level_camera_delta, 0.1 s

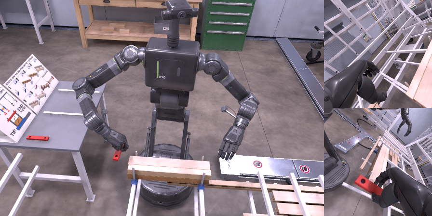R -200 1013 825, 0 100 0, 99 0 -16, 23, tips 15 27 124, 24 64 125, 6 65 125, -10 42 56, -22 42 51. L 315 913 726, -19 94 -29, 54 34 77, 60, tips 15 -9 124, 21 -84 125, 4 -84 125, -12 -85 122, -27 -87 109. Base. Camera 1261, 2 66 75, 100 -2 0

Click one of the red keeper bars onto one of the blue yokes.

R498500500500500500485t502520494i498489497m500490496r500500500l501500501 L498499501500500500500 B503534532
